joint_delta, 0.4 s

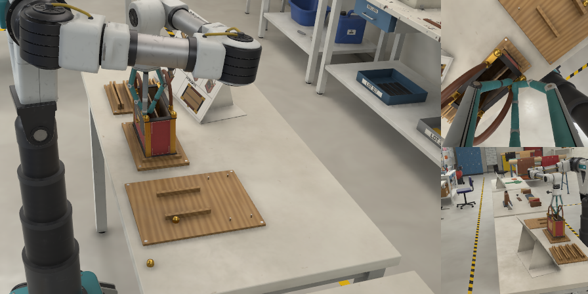R joints 84 22 -92 119 -100 86 88, 316 50 164, 3 6 -100, -98 -17 -4, 2, tips 0 -12 199, 4 7 197, 1 1 195. Torso joints 478. Base. Camera -138 -1256 909, 41 75 -53, 90 -43 8

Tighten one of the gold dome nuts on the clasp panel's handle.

R496498497497494496498567t500500500i552496506m451524509 B500500500
